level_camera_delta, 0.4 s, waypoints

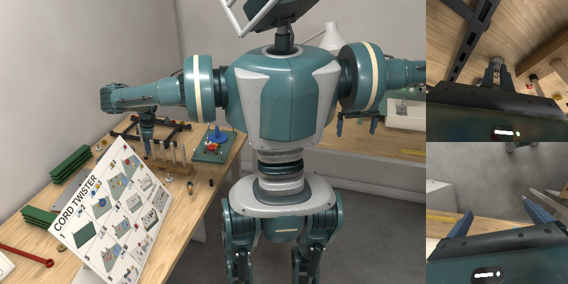R 475 720 1103, 0 100 0, -100 0 -2, 110. L -345 840 1253, -17 98 -1, 4 0 -100, 14. Base. Camera 869, -4 55 83, 100 7 0

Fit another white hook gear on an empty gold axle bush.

R500500500 L500500500500500500493 B500500500
